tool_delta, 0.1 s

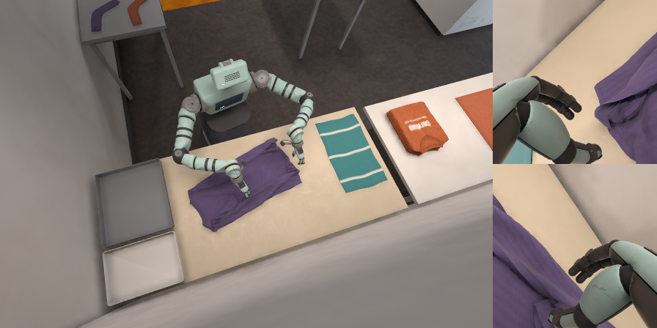R 21 1316 317, 1 100 -2, 55 -2 -84, 45, tips 12 11 104, 18 68 105, 3 68 105. L 339 1317 513, 0 100 1, -54 -1 84, 44, tips 13 -11 104, 18 -68 106, 3 -68 105. Base. Camera 1430, 2 94 34, 100 -3 0

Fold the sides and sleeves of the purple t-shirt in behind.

R508512514497500500501t500500500i500500500m500501500 L502482513501500500501t500500500m500500500 B500500500
